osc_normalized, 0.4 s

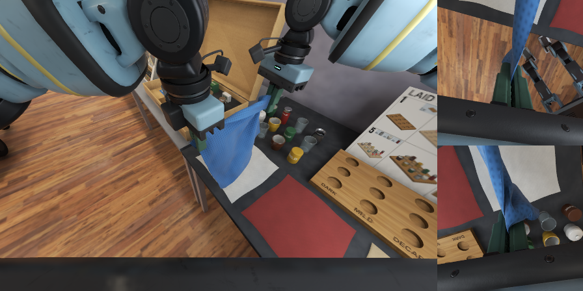R 542 -141 1079, -2 10 -99, 85 53 3, 3. L 399 41 1083, 4 -3 -100, -78 -63 -1, 2. Base. Head 0 49. Camera 189 0 1317, 66 0 -75, 0 -100 0

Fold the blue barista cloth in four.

[0.219, 0.220, -0.033, 0.045, -0.101, 0.049, 1.00, 0.229, 0.193, -0.004, 0.044, -0.017, -0.004, 1.00, 0.000, 0.000, 0.000, 0.000, 0.000]
